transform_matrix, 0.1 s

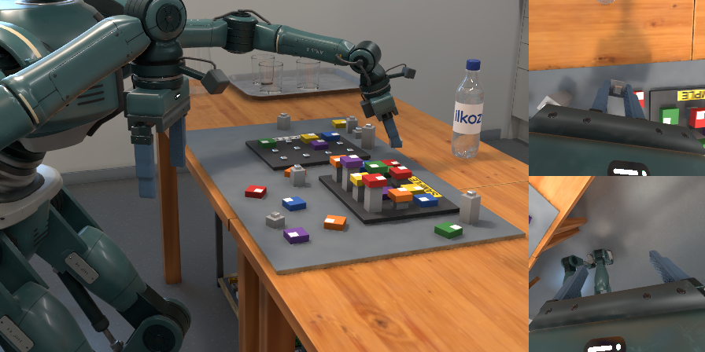R 355 -324 974, 0 0 -100, 0 -100 0, 110. L 639 440 801, 37 9 -93, 23 -97 0, 25. Base. Camera 678 -1183 1308, -20 92 -35, 98 21 0
right matrix: 1.000 0.000 0.000 0.355 0.000 -1.000 0.000 -0.324 0.000 0.000 -1.000 0.974; gripper: 0.110
left matrix: 0.900 0.232 0.369 0.639 0.214 -0.973 0.089 0.440 0.379 -0.001 -0.925 0.801; gripper: 0.025
base: 0.000 0.000 0.000

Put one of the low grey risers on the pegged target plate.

left matrix: 0.875 0.332 0.351 0.592 0.309 -0.943 0.122 0.457 0.372 0.002 -0.928 0.820; gripper: 0.017
